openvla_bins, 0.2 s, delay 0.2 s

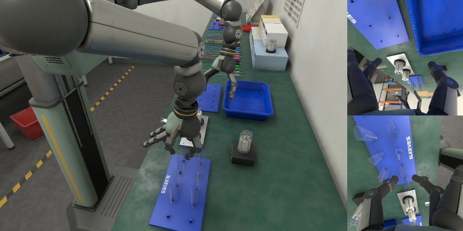R 19 108 652, -7 79 61, -93 -26 24, 30, tips 0 -24 145, 23 103 129, 0 23 147, -23 103 129. L 184 -101 932, -20 93 30, 80 33 -50, 105, tips 0 62 145, 23 -102 129, 0 -61 147, -23 -102 129. Base. Camera 568, -3 -81 -58

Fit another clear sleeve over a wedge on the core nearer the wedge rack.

128 134 131 128 128 128 61 128 128 128 128 128 128 128 128 128 128 128 128 128 128 128 128 128 128 214 128 128 128 128 128 128 128 128 128 128 128 128 128 128 128
